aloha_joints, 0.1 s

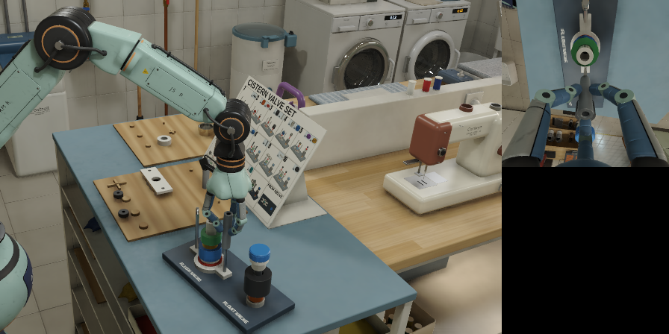R joints 24 29 87 3 59 -12, 496 -220 158, 0 0 -100, 97 -22 0, 14, tips 0 -14 147, 13 8 146, -14 8 147. Torso joints 300. Base. Camera 73 -1218 902, 37 79 -48, 92 -39 6
[0.417, 0.501, 1.519, 0.048, 1.023, -0.214, 0.10, 0.000, -0.014, 0.147, 0.013, 0.008, 0.146, -0.014, 0.008, 0.147, 0.300, 0.000, 0.000, 0.000]

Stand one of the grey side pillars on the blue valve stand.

[0.415, 0.519, 1.542, 0.048, 0.981, -0.214, 0.00, 0.000, -0.007, 0.143, 0.005, 0.003, 0.142, -0.004, 0.002, 0.142, 0.300, 0.000, 0.000, 0.000]
